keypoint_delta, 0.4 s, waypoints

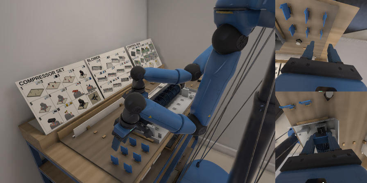R -5 526 773, 0 100 0, -82 0 57, 45. L -86 516 529, -32 94 13, -55 -8 -83, 46. Base. Camera 666, -1 46 89, 100 2 0

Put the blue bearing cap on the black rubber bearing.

R500510499492501506508501495 L500500500 B500500500
